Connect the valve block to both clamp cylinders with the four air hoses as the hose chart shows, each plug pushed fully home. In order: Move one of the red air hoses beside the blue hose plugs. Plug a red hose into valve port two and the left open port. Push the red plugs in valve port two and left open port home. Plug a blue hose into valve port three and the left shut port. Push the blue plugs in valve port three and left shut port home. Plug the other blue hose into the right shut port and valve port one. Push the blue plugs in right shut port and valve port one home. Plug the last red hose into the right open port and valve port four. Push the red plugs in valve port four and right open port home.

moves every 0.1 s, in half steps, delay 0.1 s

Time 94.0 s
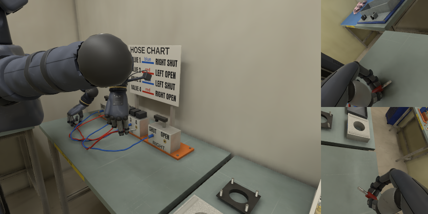C519 R467579400495595530513530406008t515534624i524557625m507557625r490543556l478542551e475514334 L375619502500600501591500541008t515467625i523444625m506444625r490460563l479461557e339536541

Lr500500497l500500498
hold
Lr500499497l500499498
hold
hold
Lt502476491r499499499l500499499
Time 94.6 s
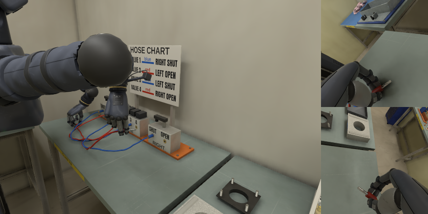C519 R467579400495595530513530406008t515534624i524557625m507557625r490543556l478542551e475514334 L375619502500600501591500541008t515467625i523444625m505444625r491460558l479460552e339536541

hold
hold
Lr500499499l500499499
hold
hold
Lr500498499
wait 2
R504502502502496500500 L497488494
R510504505502494500500 L493470485500502500500
R515508507504490500500 L496446476502506500500
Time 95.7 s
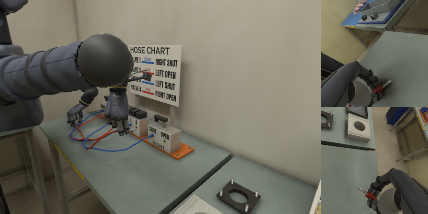C519 R468579400494595530514531406008t515534624i524557625m507557625r490543556l478542551e475514334 L375619501500600500591500541008t515467625i523443625m505444625r490457556l478458551e339536542

R521512510506484503500 L503430468502512500500
R525514512506482503500 L518432457500522498500e542470500
R525514514506482501500 L531446448498530498500
R523514512506484501500 L541460445498534498500
R519512512504484500500 L543468445500536498500
